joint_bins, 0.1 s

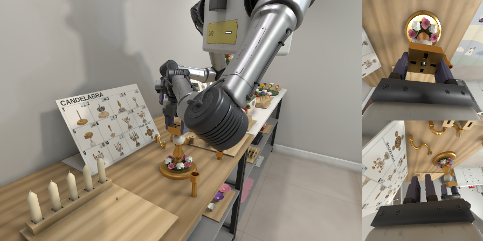R joints -38 23 12 140 52 -78 -49, 222 -255 201, 28 49 -82, -86 50 0, 15. L joints 42 23 -91 125 42 -98 133, 248 27 179, -1 0 -100, -57 82 0, 58. Torso joints 535. Base. Camera 484 715 473, -32 -88 -34, -94 33 2

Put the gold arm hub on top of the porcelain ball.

128 128 128 128 128 128 128 40 128 128 128 127 127 129 127 136 128 128 128 128
